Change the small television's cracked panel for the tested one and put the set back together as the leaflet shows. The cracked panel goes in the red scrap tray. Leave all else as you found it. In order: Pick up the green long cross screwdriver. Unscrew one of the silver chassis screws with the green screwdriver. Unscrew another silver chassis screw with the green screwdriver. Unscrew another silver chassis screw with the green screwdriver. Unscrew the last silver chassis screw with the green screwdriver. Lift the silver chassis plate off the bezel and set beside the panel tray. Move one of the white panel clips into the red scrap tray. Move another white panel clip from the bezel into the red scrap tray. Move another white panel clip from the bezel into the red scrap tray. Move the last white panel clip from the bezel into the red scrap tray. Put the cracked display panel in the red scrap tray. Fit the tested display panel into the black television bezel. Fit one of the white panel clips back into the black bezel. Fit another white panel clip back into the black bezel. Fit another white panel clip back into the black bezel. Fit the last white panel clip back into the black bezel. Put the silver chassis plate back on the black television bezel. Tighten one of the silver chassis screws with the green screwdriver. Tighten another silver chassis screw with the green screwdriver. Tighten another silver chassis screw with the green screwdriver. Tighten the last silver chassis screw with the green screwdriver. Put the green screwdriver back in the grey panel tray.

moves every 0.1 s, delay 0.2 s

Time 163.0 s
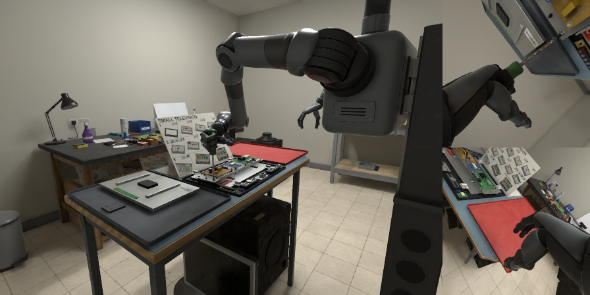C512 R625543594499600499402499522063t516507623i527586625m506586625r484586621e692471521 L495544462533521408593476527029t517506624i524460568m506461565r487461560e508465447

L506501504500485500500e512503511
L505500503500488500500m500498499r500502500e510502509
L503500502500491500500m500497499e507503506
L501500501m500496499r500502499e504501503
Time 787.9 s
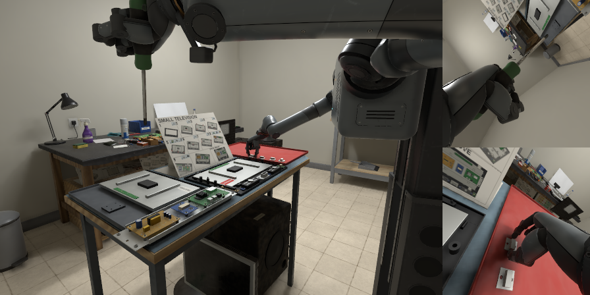C512 R544584596496600502437497578018t517523623i526570625m506544568r487541561e639503545 L449475350402513489510488401000t523465594i525456566m506462566r487462560e580478306

Rt500497501m500499505
Rr500500502
Rr500500501
hold
R501499500t500499500
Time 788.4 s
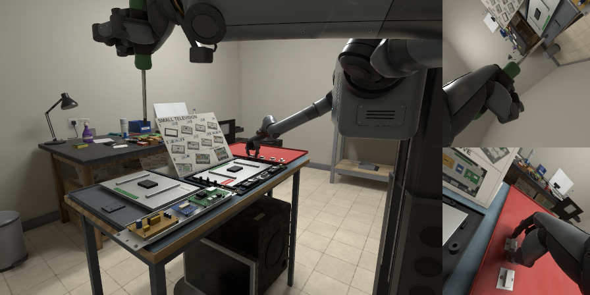C512 R544584596496600502437497578020t517520624i526570625m506544575r487540567e639503545 L449475350402513489510488401000t523465594i525456566m506462566r487462560e580478306

R501496500
R501491501
R501489500t500503500
R500487499
R498485498t500503500
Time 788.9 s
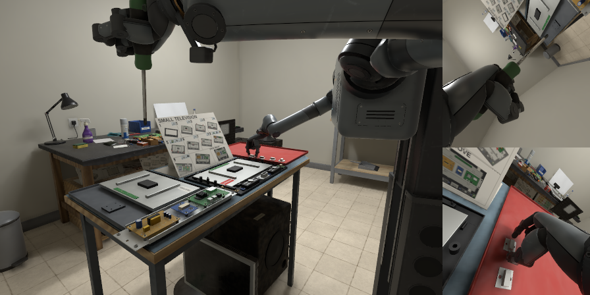C512 R544582596496600502437496578021t517519624i526570625m506544575r487540567e640501545 L449475350402513489510488401000t523465594i525456566m506462566r487462560e580478306

R497482498
R496482495
R496486494
R498493496
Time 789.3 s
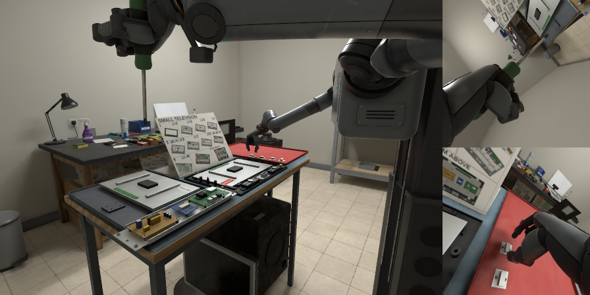C512 R544575595496600502437496578018t517522624i526570625m506544575r487540567e641496546 L449475350402513489510488401000t523465594i525456566m506462566r487462560e580478306

hold
hold
hold
Rt500499500i500501501m500500501
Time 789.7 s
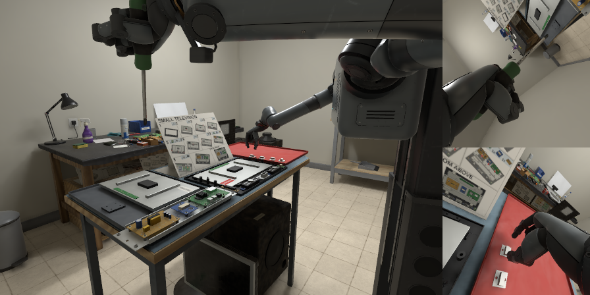C512 R543571593496600502437496578018t517522624i526570625m506544575r487540567e641494546 L449475350402513489510488401000t523464594i525456566m506462566r487462560e580478306

Rt500492501i501510502m500501511
Rt499480502i502523502m500515534
Rt500470499i503528499m500545546
Rt500472497i502525497m500558538
Ri502515496m500549516
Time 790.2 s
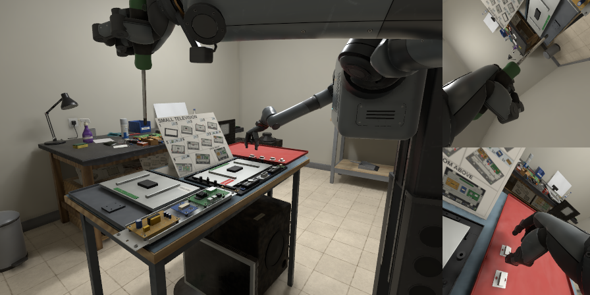C512 R543571593496600502437496578041t516510626i527586627m506548598r487540567e641494546 L449475350402513489510488401000t523464594i525456566m506462566r487462560e580478306

Rm500524502
Rm500510499
Ri500501500
R499500495500499500500t500505502i499490502m500493500
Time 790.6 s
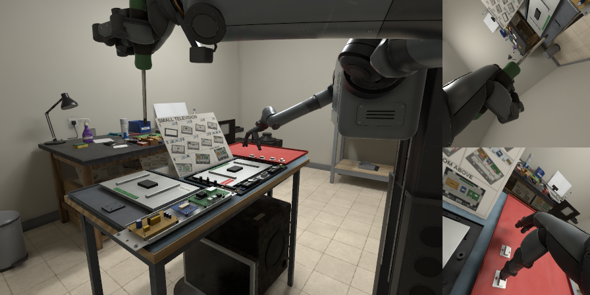C512 R543571593496600502437496578096t517487622i529606623m506603625r487540567e641494546 L449475350402513489510488401000t523464594i525456566m506462566r487462560e580478306

R497499486500498500500t500511502i498484502m500488500
R494499475500497500500
R491498464500495499500t500512501i499491500m500489500
R490498458499494499500t500508500i500497499m500495500e500498500
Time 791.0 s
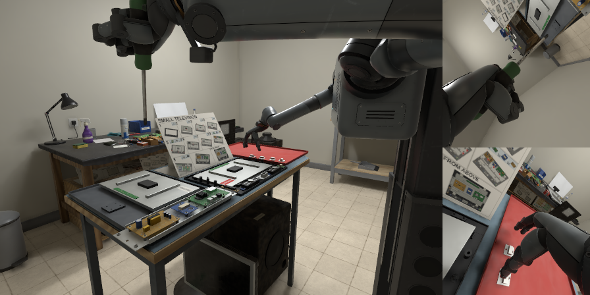C512 R542571589496600502436496577086t517493623i528594625m506597625r487540567e641494546 L449475350402513489510488401000t523464594i525456566m506462566r487462560e580478306

R489498458499494499500i500498500m500495500e499499501
R488497460499495499500t500501499i500501500m500499500
R487498460499495499500t500504500i500495500m500494499r500500499
R483498461500495500500t500501500i500499500m500499500r500500501
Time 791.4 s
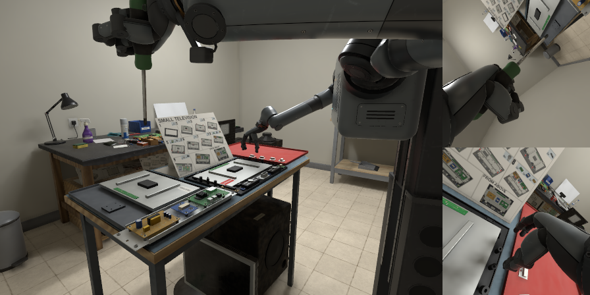C512 R537571571498600501430498571070t517503624i527589625m506589625r487540567e642494546 L449476350402513489510488401000t523464594i525456566m506462566r487462560e580478306

R482502461500496500500t500504500i500498500m500498500r500500499
R480502460500497500500t500500499i500502500m500502501r500500501
R479502460500498500500m500501500
R479502460500497500500e479524497
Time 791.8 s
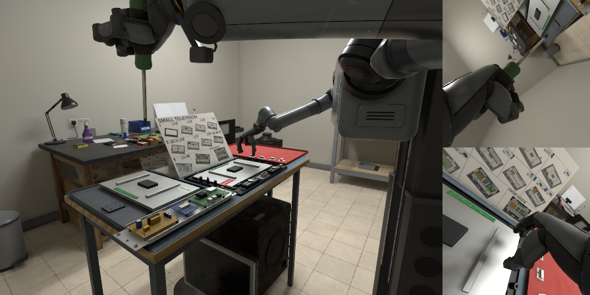C512 R530570554498600501425498566065t517506624i527587625m506587625r487540566e638501546 L449475350402513489510488401000t523464594i525456566m506462566r487462560e580479306

R479502460500497500500e477522496
R480504463500498500500
R481508467500498500500
R484511473
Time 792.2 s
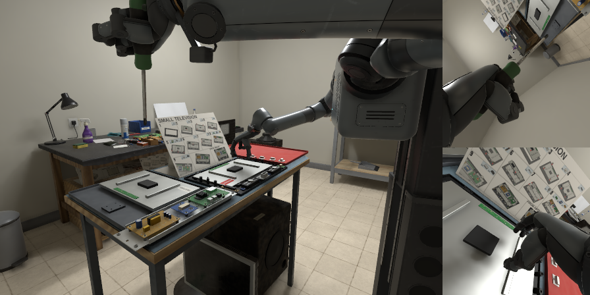C512 R521571536498600501423498564066t517505623i527588625m506588625r487540567e629512544 L449475350402513489510488401000t523464594i525456566m506462566r487462560e580478306

R487513481499499501500
R491513488
R495512493
R498511497
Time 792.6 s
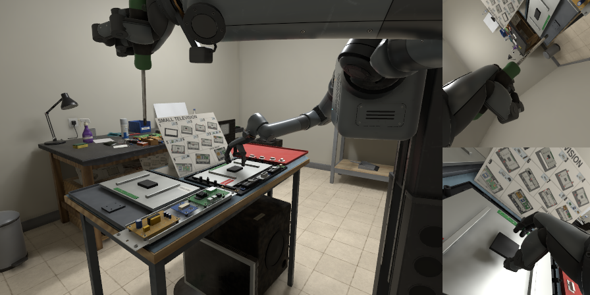C512 R514576526498600501422498562066t517505623i527588625m506588625r487540567e621522541 L449476350402513489510488401000t523464594i525456566m506462566r487462560e580478306

R500510499
R501508500
R501505501
hold
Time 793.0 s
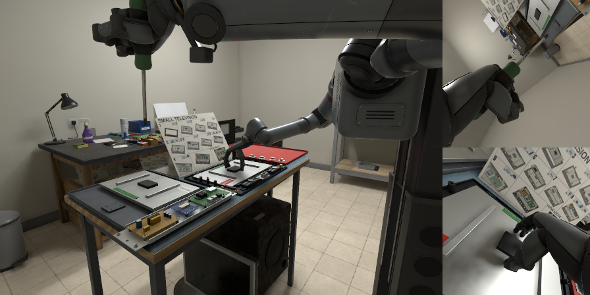C512 R513581524498600500422498562066t517505623i527588625m506588625r487540567e619525539 L449476350402513489510488401000t523464594i525456566m506462566r487462560e580478306

hold
Rt500500501
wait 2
R501502500501500500500
R500503500
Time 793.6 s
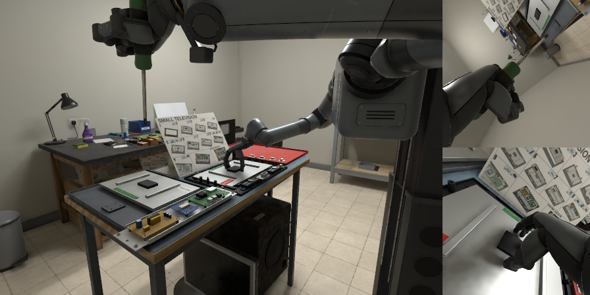C512 R513581525498600500422498562066t517505624i527588625m506588625r487540567e619525538 L449475350402513489510488401000t523465594i525456566m506462566r487462560e580478306

hold
hold
Rt500501500i500498500m500497500
R501503501501500501500t500503500i500496500m500495500
Ri500496500m500495500
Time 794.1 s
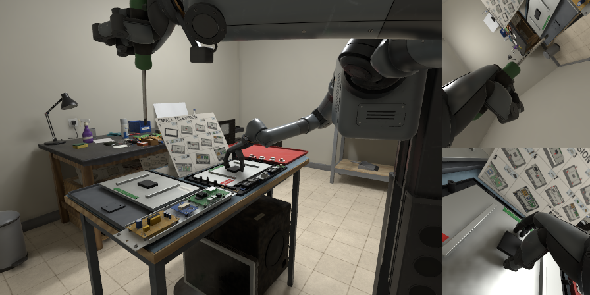C512 R513581524498600501422498562067t516505624i527588625m506588625r487540567e619525538 L449475350402513489510488401000t523465594i525456566m506462566r487462560e580478306

Ri500495500m500495500
Rt500504500i500495500m500495500
Ri500495500m500495500
Ri500495500m500495500
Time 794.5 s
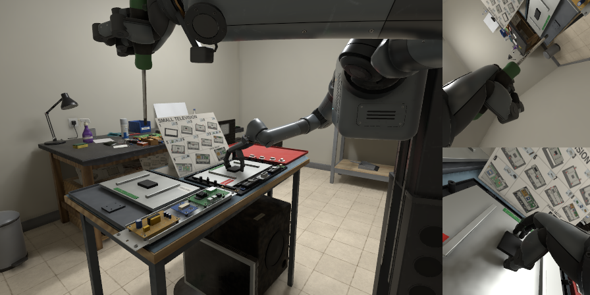C512 R513581524497600501422497562061t516505624i527583625m506582625r487540567e619525538 L449475350402513489510488401000t523465594i525456566m506462566r487462560e580479306

Rt500505500i500495500m500495500
Ri500495500m500495500
Ri500495500m500499500
Rt500506500i500499500
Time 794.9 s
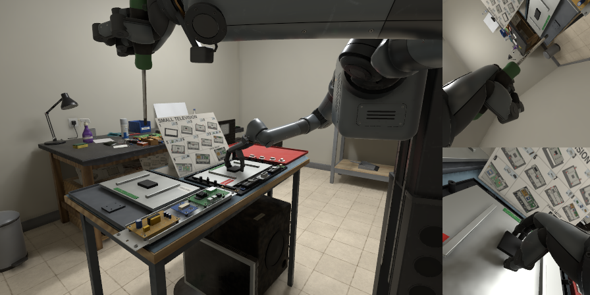C512 R513581524497600501422497562055t516505624i526577625m506576625r487540567e619525538 L449475350402513489510488401000t523464594i525456566m506462566r487462560e580478306

Rm500501500
Ri500501500
Rt501506500
Rt501506500
Rt500507500
hold
Rt500507500
hold
Rt501507500
R500503501500500500500
Rt501507500
R500502501500500499500
hold
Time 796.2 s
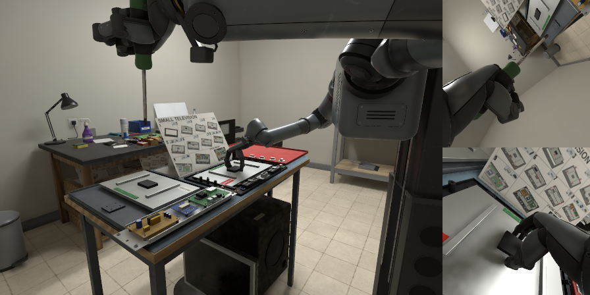C512 R513581524497600501422497562051t516510623i526577625m506577625r487540567e619525538 L449475350402513489510488401000t523464594i525456566m506462566r487462560e580478306

R500501501t500506500
R500501501500500500500
Rt500505500
Rt501513498i499492498m500493498r500500498
Rt502527494i499485497m500486496r500500497
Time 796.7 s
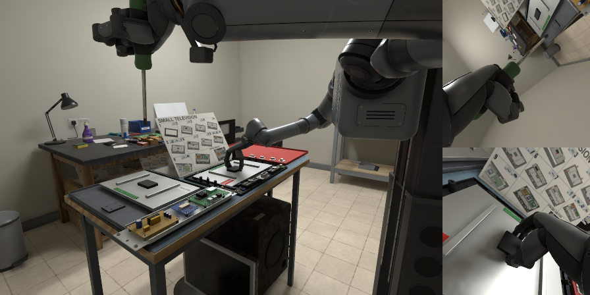C512 R513581524498600500421499562046t517514624i526577625m506577625r487540567e619525538 L449475350402513489510488401000t523465594i525456566m506462566r487462560e580478306

R500500501t504538489i498480495m500481494
Rm500483494r500500497
Rt504538488i498480495m500482494r500500497
Rr500500497
Rr500500497
hold
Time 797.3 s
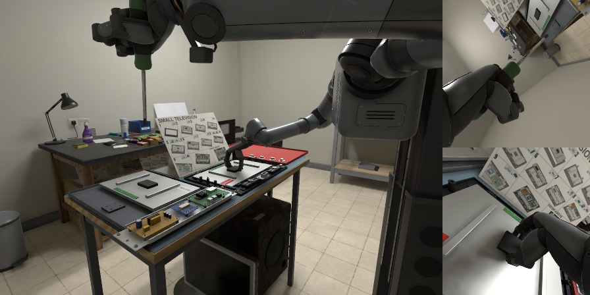C512 R513581524499600500421499562042t517516623i526575624m506575624r487540563e619525539 L449475350402513489510488401000t523465594i525456566m506462566r487462560e580478306

Rr500500497
R500499501
R500498501
R500497501r500501498
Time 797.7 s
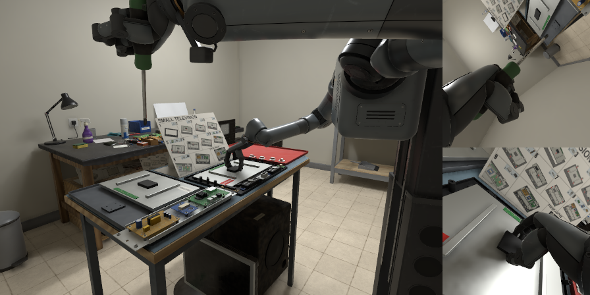C512 R513581524499600500421499562042t517517623i526575624m506575624r487540559e619525538 L449475350402513489510488401000t523465594i525456566m506462566r487462560e580478306

R500496500
R500495500
R500493499r500502499
R500493499
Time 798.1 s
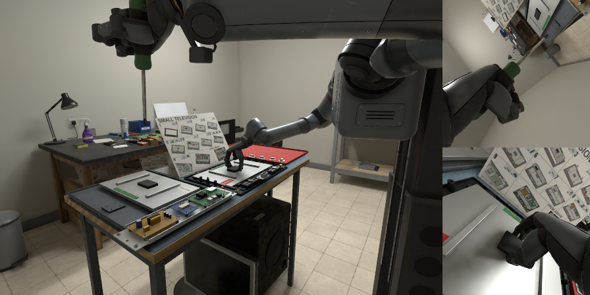C512 R513581525499600500421499562042t517517623i526575624m506575624r487541557e619525539 L449475350402513489510488401000t523465594i525456566m506462566r487462560e580479306

R500493499
R500494500e498495503
R500495500
hold
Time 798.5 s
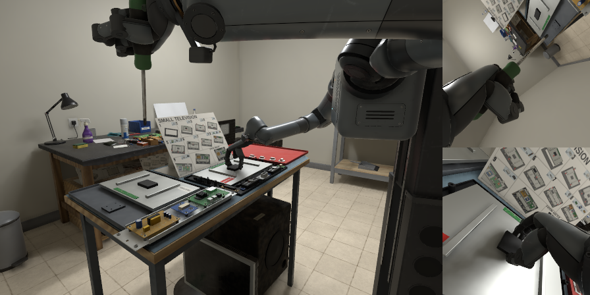C512 R513579525498600500421499562042t516517623i526575624m506575624r486543556e619524539 L449476350402513489510488401000t523465594i525456566m506462566r487462560e580478306

R500495499
hold
hold
R501498500
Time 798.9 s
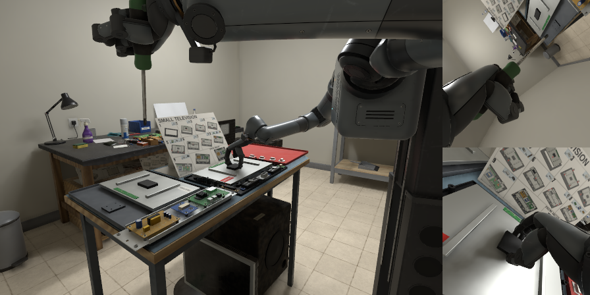C512 R513578525498600500421499562042t516517623i526575624m506575624r486543556e618523540 L449475350402513489510488401000t523465594i525456566m506462566r487462560e580478306

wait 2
R501495500
R501491500
R502488500
R503486502
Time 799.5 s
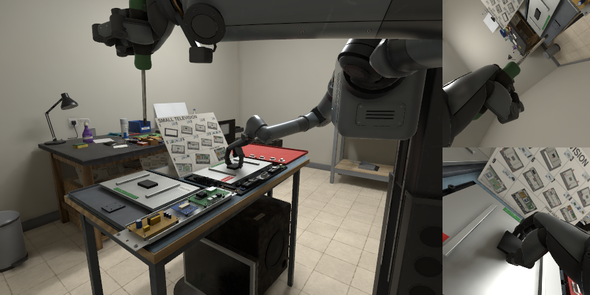C512 R513578525498600500421499562042t516517623i526575624m506575624r486543556e619523540 L449476350402513489510488401000t523464594i525456566m506462566r487462560e580478306

R506486506
R510486510
R515487515
R519489520500501500500
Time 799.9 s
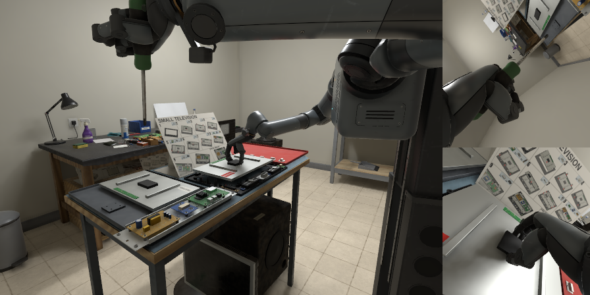C512 R514573526498600500421498562042t516517623i526575624m506575624r486543556e620521541 L449476350402513489510488401000t523464594i525456566m506462566r487462560e580478306

R522493525500502500500
R524496528500503500500e524475506
R525497528500503499500e524473505
R526498527500503500500e524473503
